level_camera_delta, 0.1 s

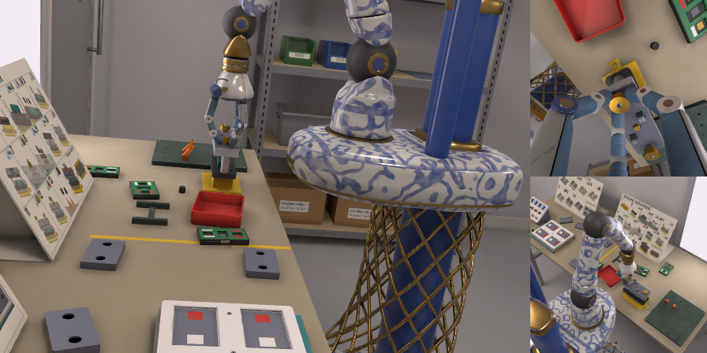R -48 304 1293, 0 100 0, -63 0 78, 20, tips 0 -18 146, 17 7 147, -16 8 145. Base. Camera 426, 3 29 96, 99 -12 0

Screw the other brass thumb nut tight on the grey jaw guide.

R500500500500520500485t500506497i489499496m505495497
